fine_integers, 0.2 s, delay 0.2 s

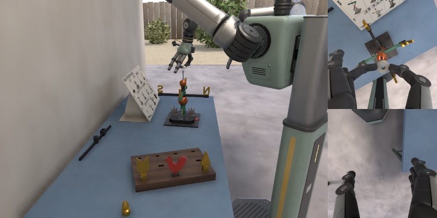R 460 -372 273, 0 0 -100, 76 65 0, 126, tips 0 -75 145, 23 74 147, 0 74 147, -23 74 147. L 536 74 321, 20 2 -98, 10 -99 0, 22, tips 0 23 129, 23 -90 139, 0 -17 130, -23 -90 139. Base. Camera -440 1050 609, 71 -60 -36, -65 -76 -2
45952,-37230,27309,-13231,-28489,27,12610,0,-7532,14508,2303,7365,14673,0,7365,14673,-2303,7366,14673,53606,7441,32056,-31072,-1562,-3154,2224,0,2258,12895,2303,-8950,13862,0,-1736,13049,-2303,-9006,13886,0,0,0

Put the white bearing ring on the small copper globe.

45945,-37206,27320,-13232,-28494,40,12610,0,-7528,14510,2303,7360,14675,0,7360,14675,-2303,7360,14675,53619,7707,31753,-31071,-1557,-3161,702,0,2039,12796,2303,-8913,13900,0,-1340,12915,-2303,-8996,13894,9,-6,0
